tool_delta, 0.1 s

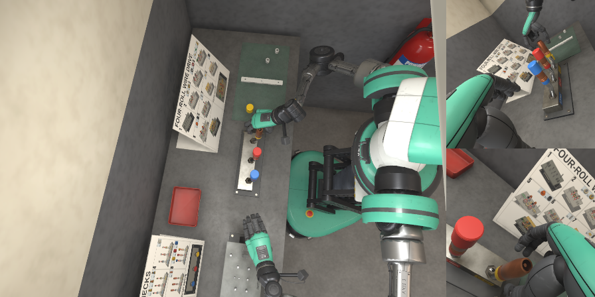R 91 1113 408, 0 100 0, -99 0 14, 49, tips 15 15 124, 24 79 125, 6 79 125, -10 40 66, -21 39 59. L 75 1074 19, -9 91 40, 20 41 -89, 96, tips 15 12 123, 21 -106 124, 4 -106 125, -13 -107 122, -28 -104 102. Base. Camera 1281, -5 96 29, 100 5 0

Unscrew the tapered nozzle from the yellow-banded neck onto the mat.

R500500500500500500494t500505500i500495500m500495500r500500499l500500500 L500500500 B500500500
